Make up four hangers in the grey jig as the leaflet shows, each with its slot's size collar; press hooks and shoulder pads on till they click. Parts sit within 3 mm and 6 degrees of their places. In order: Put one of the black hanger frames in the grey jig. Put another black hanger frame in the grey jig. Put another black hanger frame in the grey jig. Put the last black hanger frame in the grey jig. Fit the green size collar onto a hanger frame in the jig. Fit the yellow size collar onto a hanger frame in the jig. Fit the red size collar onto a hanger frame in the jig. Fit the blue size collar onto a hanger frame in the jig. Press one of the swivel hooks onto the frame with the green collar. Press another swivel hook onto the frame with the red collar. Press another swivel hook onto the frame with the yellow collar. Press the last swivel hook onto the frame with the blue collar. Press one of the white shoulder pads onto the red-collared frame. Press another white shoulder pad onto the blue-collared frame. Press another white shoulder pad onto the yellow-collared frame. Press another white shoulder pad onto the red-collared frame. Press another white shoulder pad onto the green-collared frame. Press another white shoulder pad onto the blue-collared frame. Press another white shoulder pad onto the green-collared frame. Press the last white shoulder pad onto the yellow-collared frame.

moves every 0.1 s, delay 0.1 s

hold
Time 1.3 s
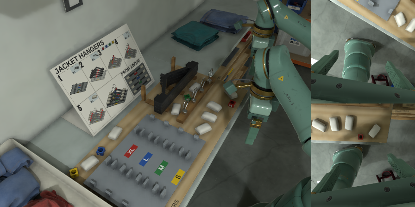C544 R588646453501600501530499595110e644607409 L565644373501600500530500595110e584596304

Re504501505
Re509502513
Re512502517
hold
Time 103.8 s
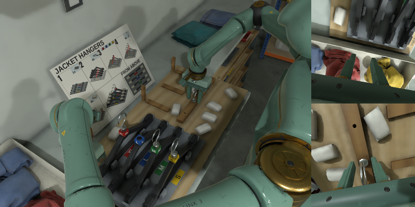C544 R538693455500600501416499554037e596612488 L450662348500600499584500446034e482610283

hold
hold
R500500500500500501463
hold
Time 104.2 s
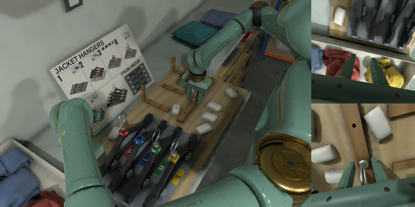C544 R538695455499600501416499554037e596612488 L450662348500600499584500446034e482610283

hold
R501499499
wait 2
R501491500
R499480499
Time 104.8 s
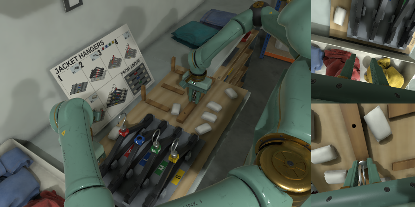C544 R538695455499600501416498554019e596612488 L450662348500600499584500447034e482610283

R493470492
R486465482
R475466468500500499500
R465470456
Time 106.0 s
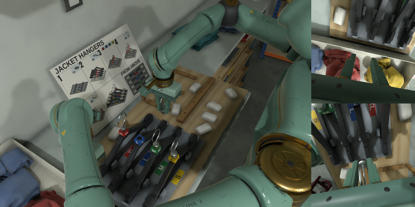C544 R501665409501600501415500553019e556596455 L450662348500600499584500447034e482610283

R470491461500499502500
R476496468
R481502475e489507466
R484507481e492508471
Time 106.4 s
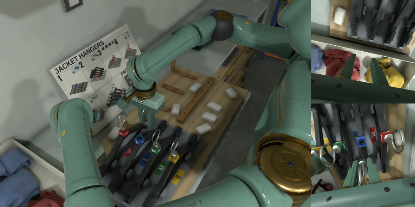C544 R488661392500600501415500552019e546598434 L450662348500600499584500446034e482610283

R490510489
R496511497
R499507501
hold
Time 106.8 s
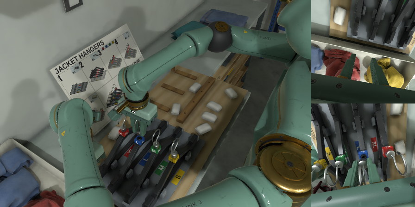C544 R484664386500600501415499552019e544601426 L450662348500600499584500446034e482610283

hold
hold
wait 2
R500500501
hold
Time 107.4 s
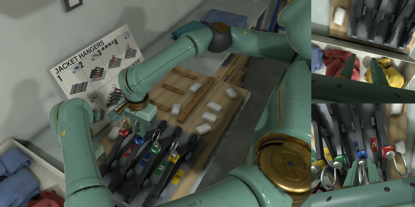C544 R483665386499600501415499552019e544602426 L450662348500600499584500447034e482610283

hold
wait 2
R501500499
R501503498
R500508499
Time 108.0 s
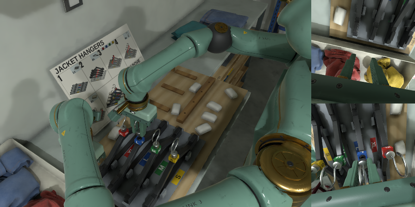C544 R483666386499600501415499552019e544602426 L450662348500600499584500446034e482610283

R500509500
R500509500
R500509500
R501509499
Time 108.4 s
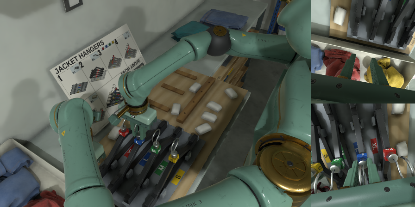C544 R483670386499600501415499552019e543604425 L450662348500600499584500446034e482610283

R501506499
hold
hold
R500498500
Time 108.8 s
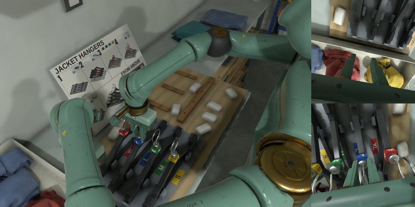C544 R483670386499600501415499552019e543605425 L450662348500600499584500447034e482610283

R500492500
R500490500
hold
hold
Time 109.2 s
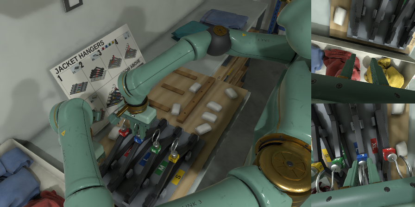C544 R483668386499600501415499552019e543604425 L450662348500600499584500446034e482610283

hold
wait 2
R501499499
hold
R500499499500500500500
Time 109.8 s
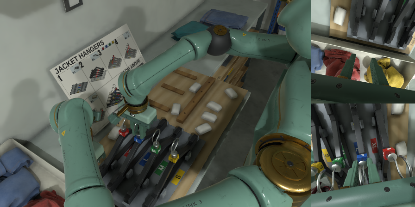C544 R483668386499600501415499552019e543604425 L450662348500600499584500446034e482610283

hold
hold
R501504500
R501508500
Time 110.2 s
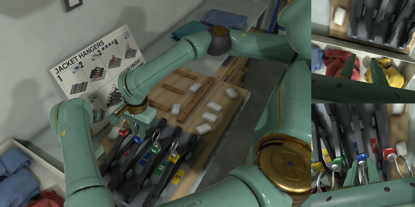C544 R483668386499600501415499552019e543604425 L450662348500600499584500446034e482610283

R501506500
R501502500500500500515
hold
hold
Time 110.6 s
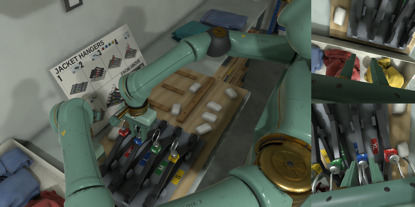C544 R483670386499600501415499552034e543605425 L450662348500600499584500446034e482610283

hold
R500498500 L501498500
R501491500 L500494502500501500500
R503485503500502500500 L497492506
R509484514500509500500 L493499518500503500500
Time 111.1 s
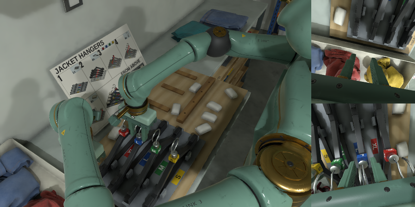C544 R483669386499600501415499552034e543604425 L450661349500600499584500446034e482609283

R516488528500517500538e511478533 L489511530500505500506
R524498544500524500500e517478546 L485525541500507500500
R531507554500530499500e523482553 L482535547500507500500
R535515558499533499500 L483542547500507501500
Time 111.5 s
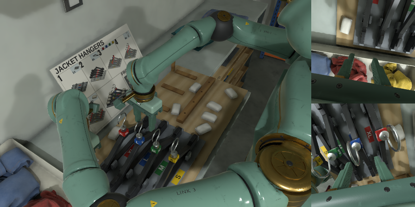C544 R489665397499600502429498570067e548596438 L445665360501600499580499441040e478612296

R535520559500534499500 L486544542500507501500
R535520559500534499500 L490540531501505501500
R534519558500534500500 L494534520501503502500
R533521554500531500500 L497524510501502502500
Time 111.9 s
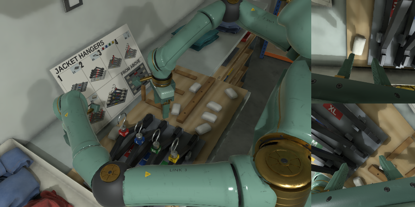C544 R504672422500600501471499596072e560592460 L439683378501600499575498433040e477622317

R530523548500528499500e527502527 L498515504
R523523537500522499500e519504518 L499507501
R516521525500516499500 L499503499
R510518513500509500500
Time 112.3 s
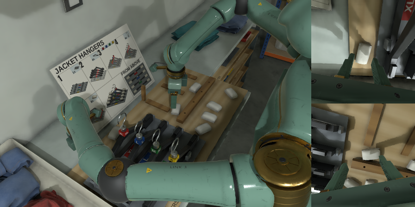C544 R516682443500600501512499599072e572593473 L438691381500600499573499432040e479626321

R505514506501504500500e502513505
R501507502
hold
R500499500500500500500
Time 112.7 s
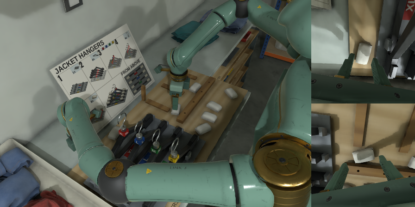C544 R518688447501600501521499598072e574597476 L438691380500600499573500432040e478626321

hold
R501501499 L501500500
R501506500 L500505499
R501512501 L500511499
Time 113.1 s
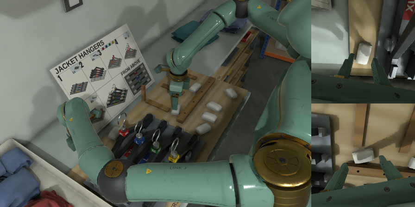C544 R518689447501600501521499598072e574598476 L438691380500600499573500432040e478626321

R501517500 L500516499
R501518500 L500517499
R501515500500501500500 L500514499
R500511500 L501509500500500500500
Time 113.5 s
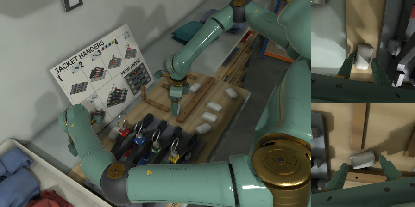C544 R518696447501600501521499598072e573602475 L438698380500600499573500432040e479629322

R500505500
hold
hold
R500499500500500501460 L500500500500500500460
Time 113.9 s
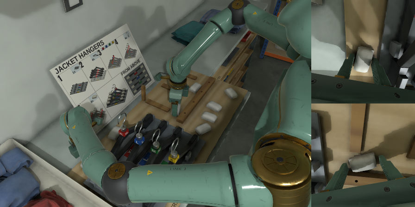C544 R518698447501600501522499598072e572604475 L438700380500600499573499432040e480631322

R500500500500500500460 L500500500
R501500500500500500460
R501500499500500500490
R500500500500500500490
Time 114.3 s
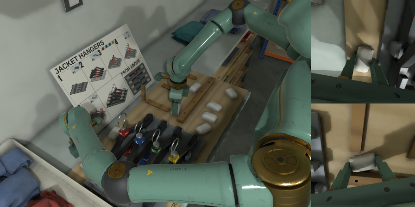C544 R518698447501600501522499598057e573604475 L438700380500600499573499432033e480631322

R500499500500500500490
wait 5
R500492499 L501492499
R499483496500501500500 L502483498
R493472484500505500500 L505470494500498500500e495482485
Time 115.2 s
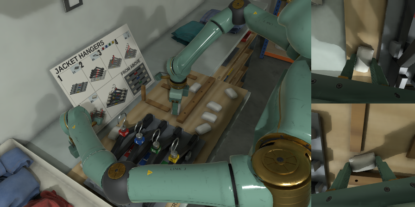C544 R518697447501600501522499598057e573603475 L438699380500600499573499432033e479630322

R485466470500509500500 L510462488500495500500e494477476
R479467459501513500500 L517465479500492500500
R475474453500515500500 L523475473500491499500
R477481456500514500500 L523488474500491498500
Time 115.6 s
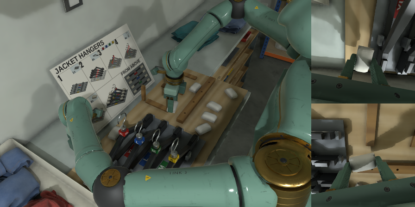C544 R512684436500600501534499594057e567594469 L442685375499600500578501437033e477622311

R481488462500512500500e479490469 L519498480500493498500
R486497470500510500500e483496474 L512506488499496499500
R489505478500507500500e487503481 L506509494499498500500
R494509487499504501500e492506490 L502506498500499500500
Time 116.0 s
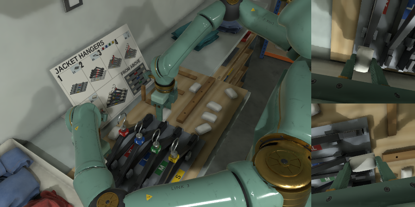C544 R504679421501600502550498587057e557591455 L449683367500600500584500445033e478620300

R498510494
R500506498
hold
hold
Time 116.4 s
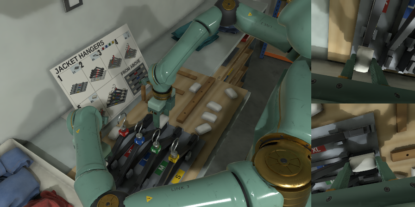C544 R502683416501600501554499584057e555593452 L450685366500600500584500446033e478621299

hold
R501500501
R502500501 L500501500
R502504501 L500504500
R501507500 L500506500
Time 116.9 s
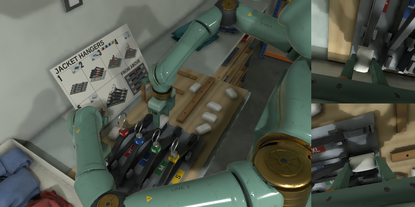C544 R502683416501600501554499584057e555593452 L450685366500600500584500446033e478621300

R501509500 L501508499
R501508500 L501509499
R501509501501500500500 L501512500
R500508500 L500509501
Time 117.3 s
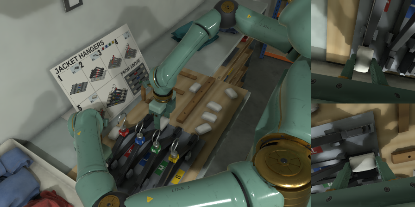C544 R503686416501600501554499584057e554595452 L450688366500600499584500446033e479623300

R501507500 L500507501
hold
hold
hold
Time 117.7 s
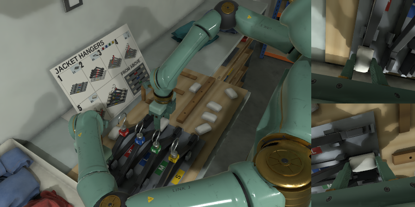C544 R502687416500600501554499584057e554596452 L450689366500600499584500446033e479623300

R500499500 L500500501
R499493500 L500494501
R500492500 L501492501
hold
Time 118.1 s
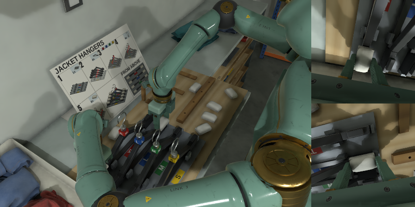C544 R502686416501600502554498584057e554595452 L450688366500600499584499446033e478623300

L501497501501500500500
R500499501
hold
hold
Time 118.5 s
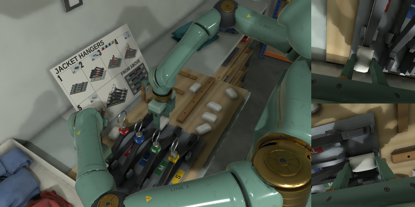C544 R502685416501600502554498584057e554595452 L450687366500600499584499446033e478622300

R501503500 L501502500
R501506500 L501504500
L501504500
R500501500500500500514 L500501500500500500515
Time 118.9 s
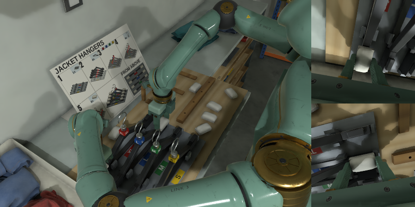C544 R502687416501600501554499584057e554596452 L450689366500600499584499446033e478623300

R501500499500500500509
hold
hold
R500498500 L501498500
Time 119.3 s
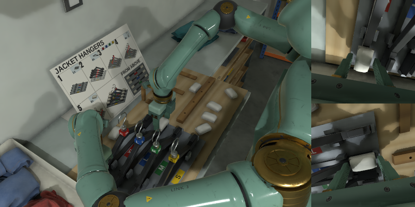C544 R502687416501600501554499584066e554596452 L450689366500600499584499446048e478623300

R500492501 L501490499
R502485503500497500500 L500480499
R506482509500488500500 L501463500
R510483516500479500500 L504448502500501500500
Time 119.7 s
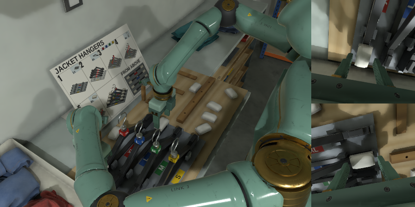C544 R503683417501600501550499586066e555594453 L450683366500600499584499446048e478621300

R512487521500473500500 L508439505
R514492523500469500500 L513437508500502500500
R515496524500468499500e518504523 L522439511500503500500
R515498524501468499506e518504521 L531445515499504499500
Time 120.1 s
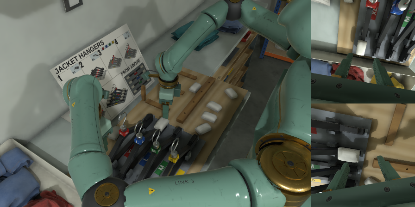C544 R508678426500600501511499599066e562593463 L454657368499600500583500444048e478609299

R516498524501468500500e519506521 L541461522499506499500
R516499524500468500500 L550478528500508500505
R515500524500468500500 L555494531500508500500
R515502525500468500500 L557505532499508499497
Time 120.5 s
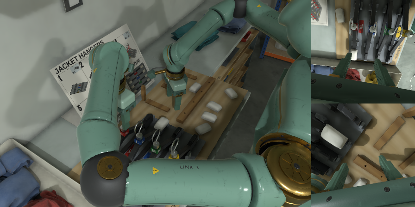C544 R514677435499600501469499595072e571596472 L469643377499600500578500438053e478598305

R515501524500468500500 L558509533499508499500
R515501524500468499500 L559509534500509499500
R515501524501468499500 L559510533501509499500
R515501524501468500500 L558510532501509499500
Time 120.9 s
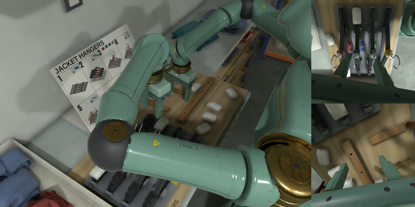C544 R521678447499600501424499565072e580601480 L497647393499600499569500427050e479595321

R514501524500468500500 L559509532500509499500
R515501523500468500500 L560509533500508500500
R516502524500468500500 L558515533501508500500
R516501524500468500500 L555523531501508499500
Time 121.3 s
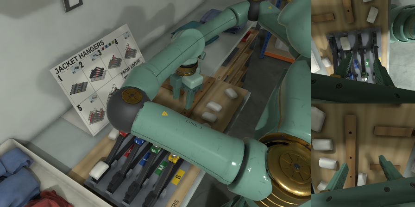C544 R527679458499600500403499522072e590605486 L521651407499600499559500419050e484594342

R515501525501467500500 L547535527500507499500
R514502524501467500500e522505507 L538546522501505499500
R514504524500468500500 L528555516501504499500
R515505523500468500500 L519557511501503500500
